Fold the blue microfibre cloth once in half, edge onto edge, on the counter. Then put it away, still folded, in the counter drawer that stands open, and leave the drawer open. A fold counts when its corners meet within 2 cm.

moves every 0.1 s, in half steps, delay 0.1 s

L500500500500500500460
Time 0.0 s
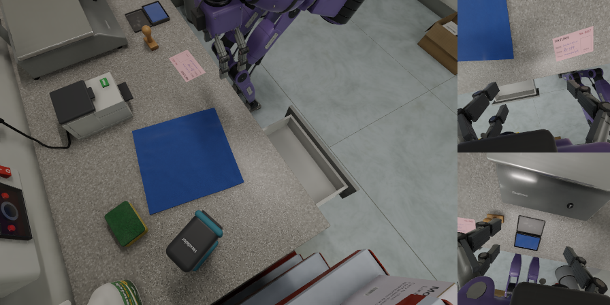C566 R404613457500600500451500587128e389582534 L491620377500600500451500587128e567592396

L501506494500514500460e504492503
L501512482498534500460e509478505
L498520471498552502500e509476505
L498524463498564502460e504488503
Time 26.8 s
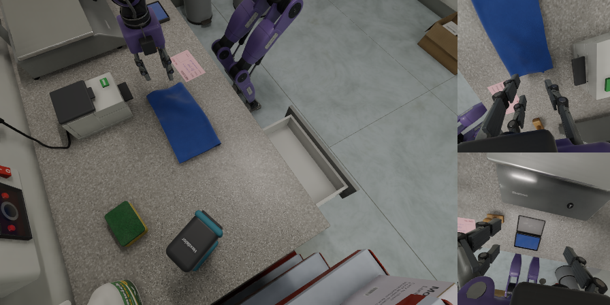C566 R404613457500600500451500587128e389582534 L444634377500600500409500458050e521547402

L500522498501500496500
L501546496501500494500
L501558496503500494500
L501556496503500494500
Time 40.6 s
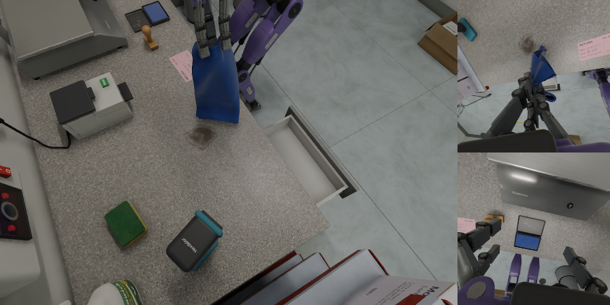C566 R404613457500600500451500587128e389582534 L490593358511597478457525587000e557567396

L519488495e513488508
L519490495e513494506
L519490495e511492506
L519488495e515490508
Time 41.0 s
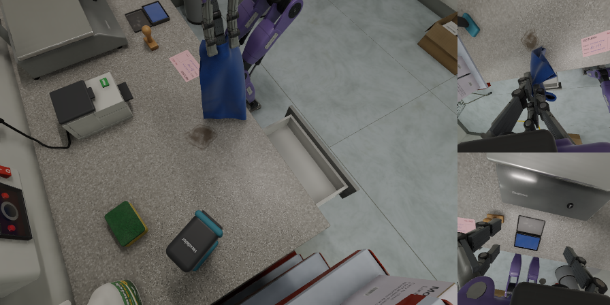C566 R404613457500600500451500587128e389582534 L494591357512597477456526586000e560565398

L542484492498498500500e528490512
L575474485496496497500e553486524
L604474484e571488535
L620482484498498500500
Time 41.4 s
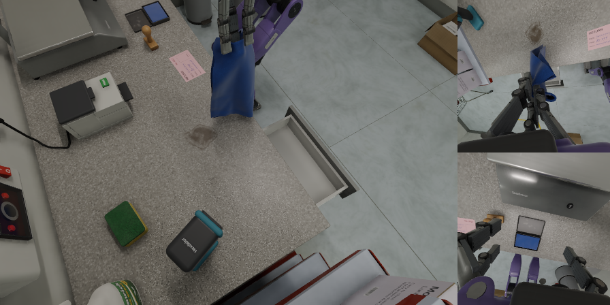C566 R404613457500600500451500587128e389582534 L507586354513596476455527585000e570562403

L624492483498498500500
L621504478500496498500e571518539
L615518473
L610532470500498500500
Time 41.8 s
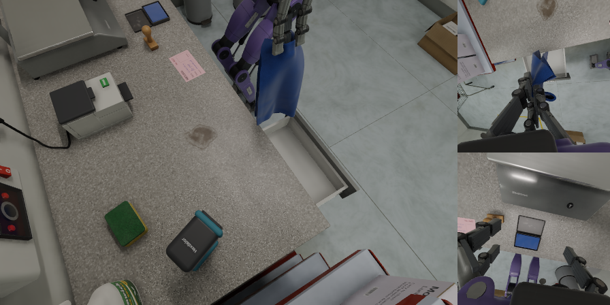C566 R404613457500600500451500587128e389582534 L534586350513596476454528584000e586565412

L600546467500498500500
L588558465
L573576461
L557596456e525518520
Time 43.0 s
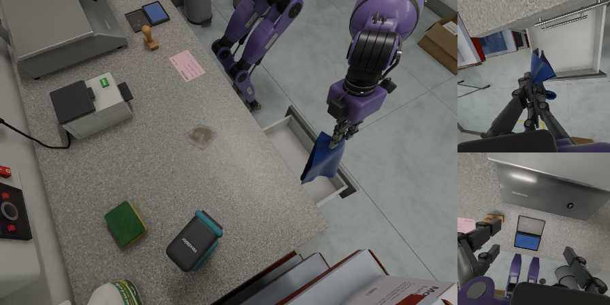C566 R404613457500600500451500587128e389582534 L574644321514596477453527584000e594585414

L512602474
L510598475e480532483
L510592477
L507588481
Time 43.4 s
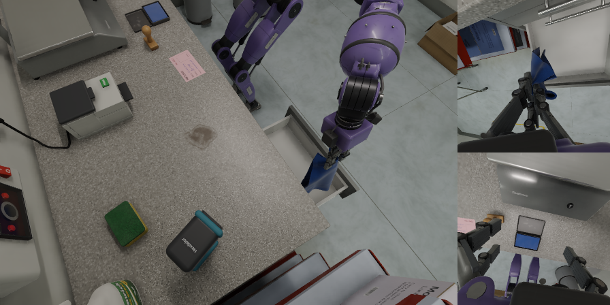C566 R404613457500600500451500587128e389582534 L577667316514596477453527584000e589593410

L504580486
L502568490
L499552492
L497538493
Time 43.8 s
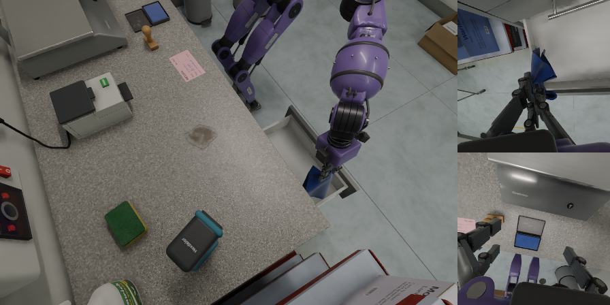C566 R404613457500600500451500587128e389582534 L578684313514596477453527584000e585602407

L499524496
hold
hold
hold
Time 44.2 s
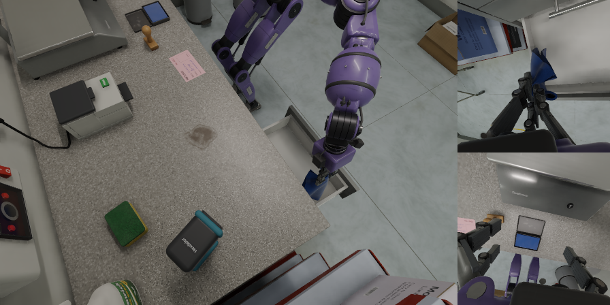C566 R404613457500600500451500587128e389582534 L578688312514596476453527584000e584604407

hold
hold
hold
hold
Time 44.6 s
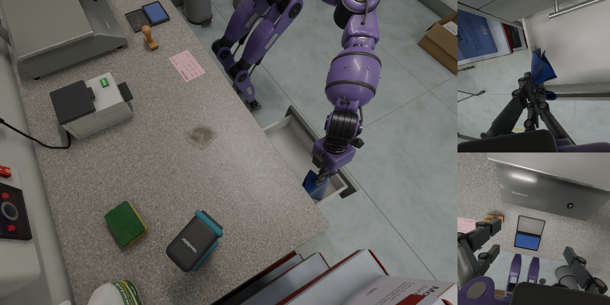C566 R404613457500600500451500587128e389582534 L578688312514596476453528584000e584604407

hold
hold
hold
hold
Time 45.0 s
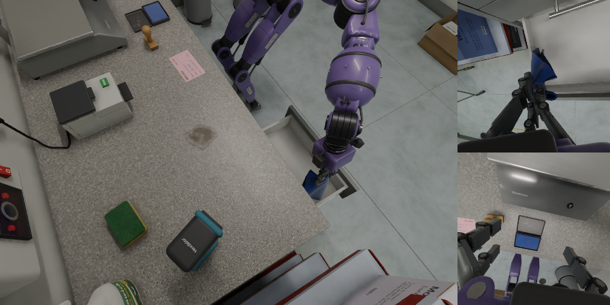C566 R404613457500600500451500587128e389582534 L578688312514596476453528584000e584604407

hold
hold
hold
hold
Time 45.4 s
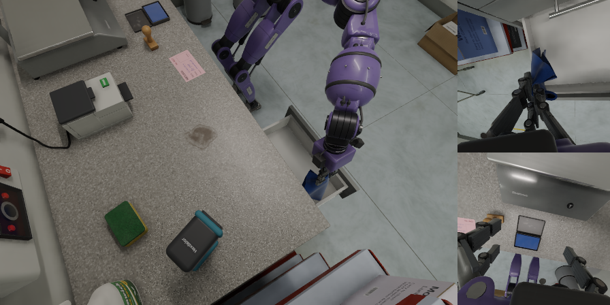C566 R404613457500600500451500587128e389582534 L578688312514596476453528584000e584604407

hold
hold
hold
hold
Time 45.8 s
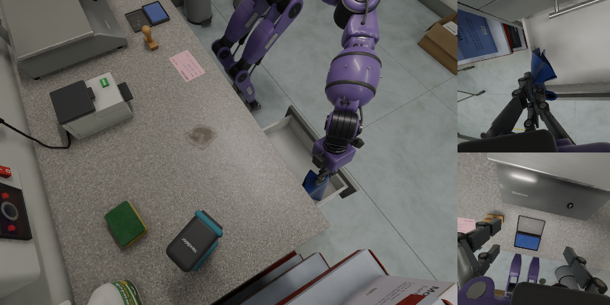C566 R404613457500600500451500587128e389582534 L578688312514596476453528584000e584604407

hold
L497522508
L492546513
L491558519502500502500
L488560523
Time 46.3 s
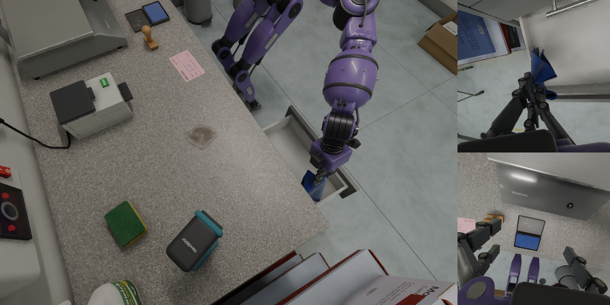C566 R404613457500600500451500587128e389582534 L577695314513596476453527584000e584609408

L483560534504500503500
L477560545506500503500
L474558553506500503500e512516514
L473558559508500503500
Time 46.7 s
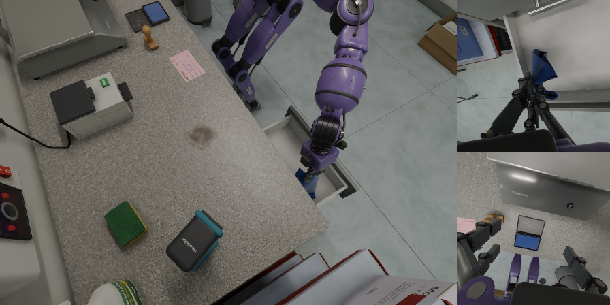C566 R404613457500600500451500587128e389582534 L573708323512597480452524585000e586614410

L469558560507500505500
L465562559507500505500
L465558557507500505500
L465552557509500505500
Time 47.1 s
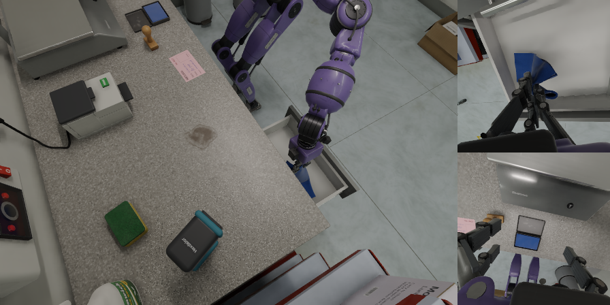C566 R404613457500600500451500587128e389582534 L566722336509598485452518586000e588620414

L465548557509500505500
L467548558509500505500
L469550556509500505500
L472550552509500505500
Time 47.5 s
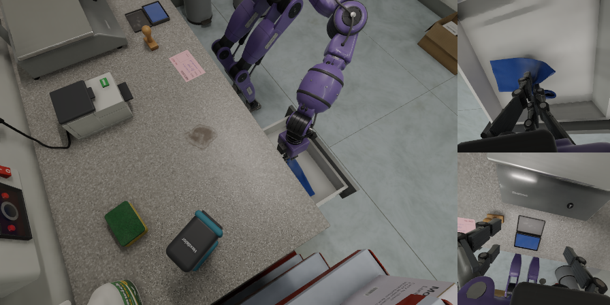C566 R404613457500600500451500587128e389582534 L558733349505599491451510587000e588626417

L474546549511500506500
L477540541511500506500
L480536535511500508500
L481532529511500508500
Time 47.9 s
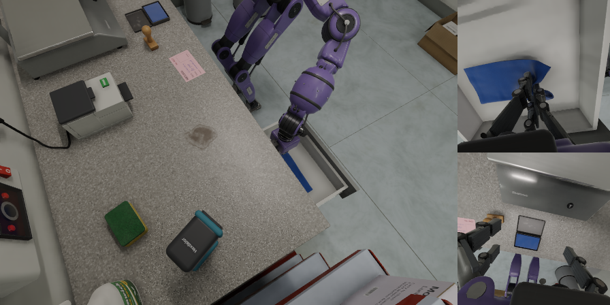C566 R404613457500600500451500587128e389582534 L553743359501600499451501587000e586633419

L484530524511500506500
L489528521508500503500
L491528517506500503500
L492524511
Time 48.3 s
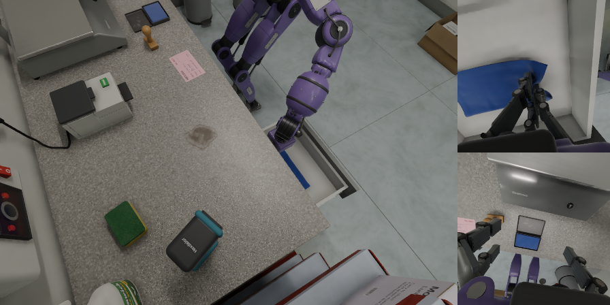C566 R404613457500600500451500587128e389582534 L549750364497600506451493587000e583639420

L493520507
L497516508502500500500
L497508504
hold
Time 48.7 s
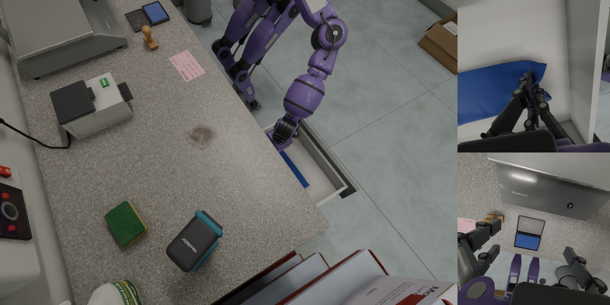C566 R404613457500600500451500587128e389582534 L548754366496600508451491587000e581641421

hold
hold
L500502500500500500525
L500504500500500500540
L500504500500500500540
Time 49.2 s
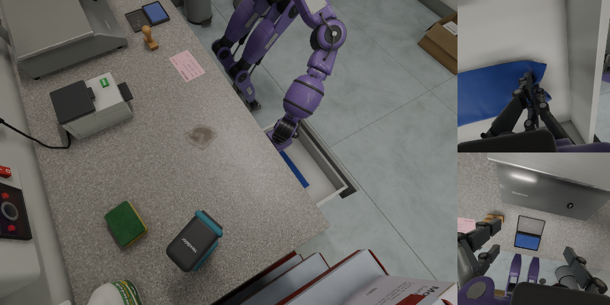C566 R404613457500600500451500587128e389582534 L548754366496600508451491587000e581641421

L500502500500500500540
L500500500500500500538
hold
hold
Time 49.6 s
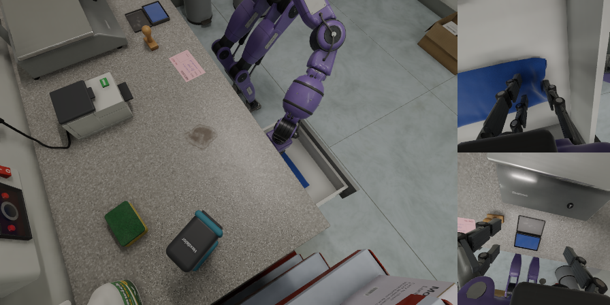C566 R404613457500600500451500587128e389582534 L548754366496600508451491587045e581642421

L500500500500500500505
L498496500
L498486502
L500468500
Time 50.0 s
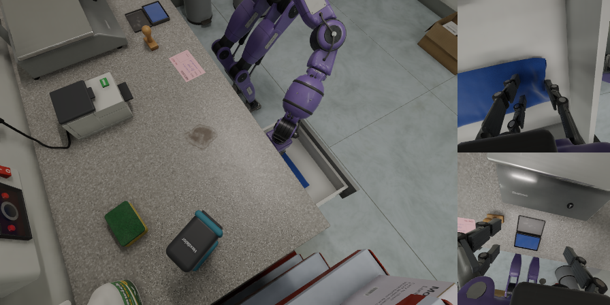C566 R404613457500600500451500587128e389582534 L548753366496600507451491587050e582641421

L502452500
L500438500498500500500
L502428500494500497540
L508416503489500494540
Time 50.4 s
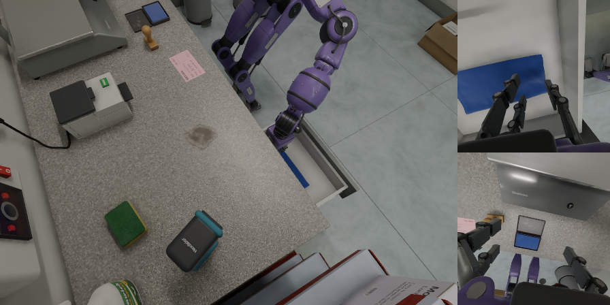C566 R404613457500600500451500587128e389582534 L548740366497600505451495587050e589630420

L510408503483500491540
L510404502481500489540
L510406500481500489540
L508422499483500489540
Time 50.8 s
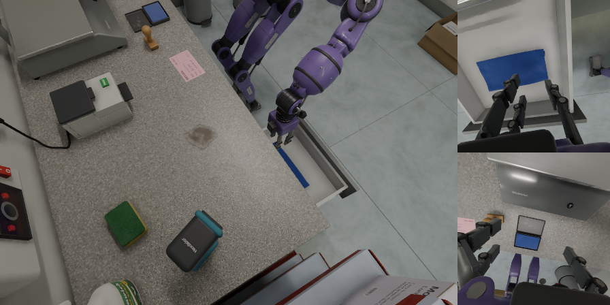C566 R404613457500600500451500587128e389582534 L550718366505599490451511586050e599612422

L504442499487500492540
L502470498494500497540
L500492498498500500540
L500500498500500500540
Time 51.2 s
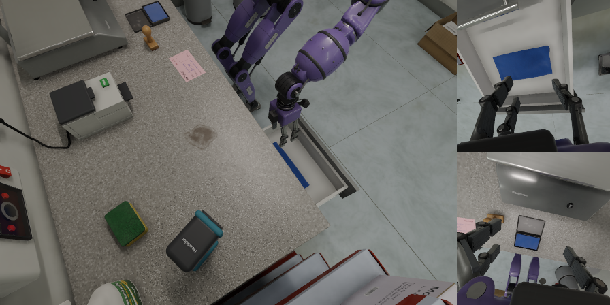C566 R404613457500600500451500587128e389582534 L551711366508598484451518586099e601606423

L500500498500500500529
hold
hold
hold
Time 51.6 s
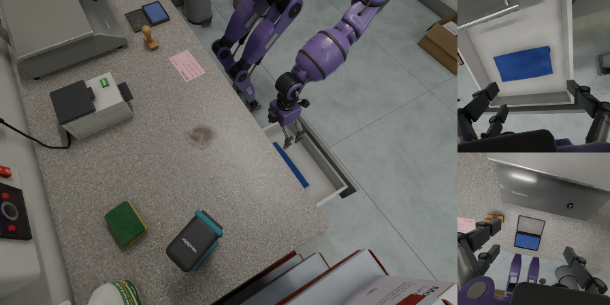C566 R404613457500600500451500587128e389582534 L551710366508598484451518586128e601606423

L508482485
L517464468
L523452459
L525448453
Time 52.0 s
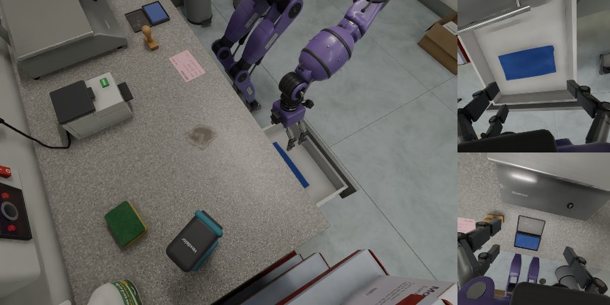C566 R404613457500600500451500587128e389582534 L554704360508598484451518586128e601602422

L528446452
L529446454
L524454461500500498500
L516468472
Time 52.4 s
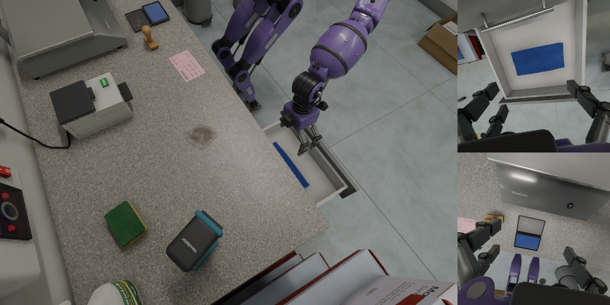C566 R404613457500600500451500587128e389582534 L560692350508598485452518586128e601597422

L506484485
L503496496500500500500
L500500500
hold
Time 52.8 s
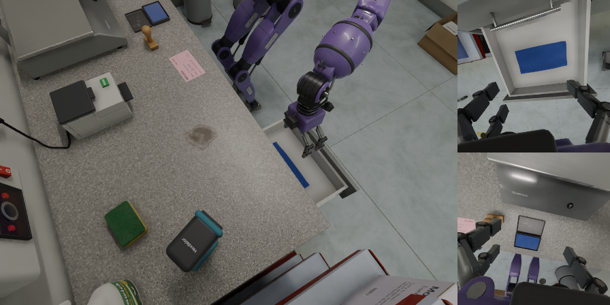C566 R404613457500600500451500587128e389582534 L561690348509598485452518586128e601597421

hold
hold
hold
hold
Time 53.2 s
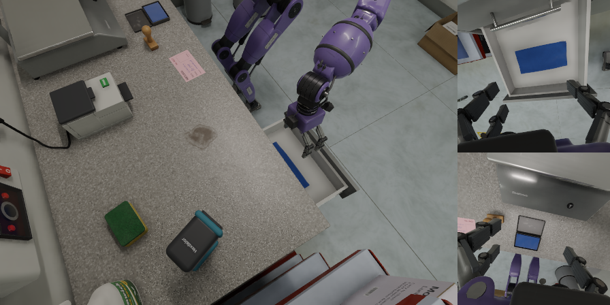C566 R404613457500600500451500587128e389582534 L561690348509598485452518586128e601597421

hold
hold
hold
hold
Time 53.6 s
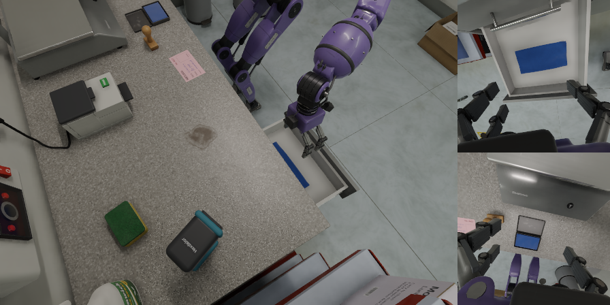C566 R404613457500600500451500587128e389582534 L561690348509598485452518586128e601597421

done
